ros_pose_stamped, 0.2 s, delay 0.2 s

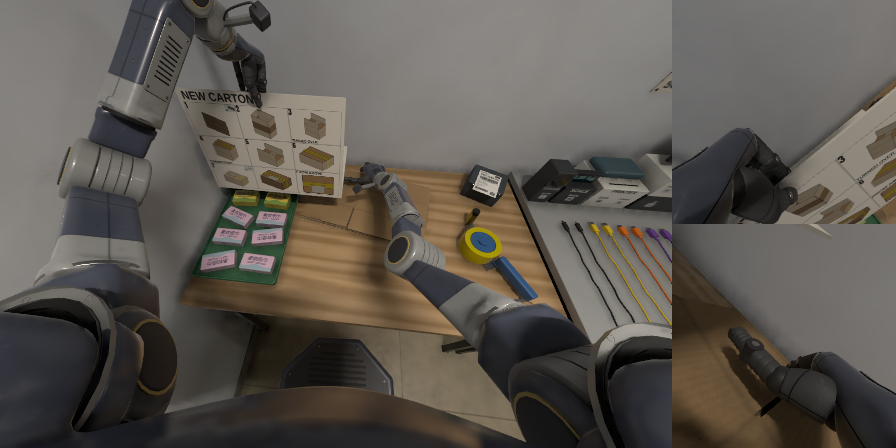R 759 -79 766, 32 9 -95, 91 25 33, 37, tips 107 56 66, 21 109 123, 4 106 125, -13 107 122, -29 104 102. L 649 222 1150, -5 0 -100, -99 15 5, 0, tips 15 -35 124, 21 -47 125, 4 -46 124, -12 -47 122, -27 -49 110. Base. Head 3 56. Camera 106 5 1434, 55 3 -83, 6 -100 0
right_pose: {position: {x: 0.7593, y: -0.0791, z: 0.7658}, orientation: {x: 0.598, y: 0.784, z: 0.132, w: 0.100}}
right_gripper: {position: 0.0366}
right_thumb: {thumb_x: 0.1075, thumb_y: 0.0560, thumb_z: 0.0661}
right_index: {index_x: 0.0210, index_y: 0.1088, index_z: 0.1229}
right_middle: {middle_x: 0.0040, middle_y: 0.1064, middle_z: 0.1251}
right_ring: {ring_x: -0.0127, ring_y: 0.1072, ring_z: 0.1218}
right_little: {little_x: -0.0292, little_y: 0.1042, little_z: 0.1019}
left_pose: {position: {x: 0.6493, y: 0.2218, z: 1.1496}, orientation: {x: 0.652, y: -0.757, z: -0.016, w: 0.022}}
left_gripper: {position: 0.0000}
left_thumb: {thumb_x: 0.0148, thumb_y: -0.0354, thumb_z: 0.1238}
left_index: {index_x: 0.0207, index_y: -0.0472, index_z: 0.1246}
left_middle: {middle_x: 0.0043, middle_y: -0.0464, middle_z: 0.1239}
left_ring: {ring_x: -0.0125, ring_y: -0.0466, ring_z: 0.1221}
left_little: {little_x: -0.0272, little_y: -0.0492, little_z: 0.1097}
base: {forward: 0.0000, left: 0.0000, turn_left: 0.000}
head: {pan: 0.060, tilt: 0.978}

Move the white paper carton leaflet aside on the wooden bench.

right_pose: {position: {x: 0.7431, y: -0.0791, z: 0.7644}, orientation: {x: 0.598, y: 0.784, z: 0.132, w: 0.100}}
right_gripper: {position: 0.0354}
right_thumb: {thumb_x: 0.1069, thumb_y: 0.0567, thumb_z: 0.0668}
right_index: {index_x: 0.0210, index_y: 0.1060, index_z: 0.1243}
right_middle: {middle_x: 0.0041, middle_y: 0.1057, middle_z: 0.1251}
right_ring: {ring_x: -0.0127, ring_y: 0.1067, ring_z: 0.1218}
right_little: {little_x: -0.0280, little_y: 0.1049, little_z: 0.1025}
left_pose: {position: {x: 0.6493, y: 0.2218, z: 1.1504}, orientation: {x: 0.652, y: -0.757, z: -0.016, w: 0.022}}
left_gripper: {position: 0.0004}
left_thumb: {thumb_x: 0.0187, thumb_y: -0.0724, thumb_z: 0.1038}
left_index: {index_x: 0.0180, index_y: -0.0225, index_z: 0.1107}
left_middle: {middle_x: 0.0055, middle_y: -0.0334, middle_z: 0.1150}
left_ring: {ring_x: -0.0125, ring_y: -0.0451, ring_z: 0.1210}
left_little: {little_x: -0.0270, little_y: -0.0491, little_z: 0.1097}
base: {forward: 0.0000, left: 0.0001, turn_left: 0.000}
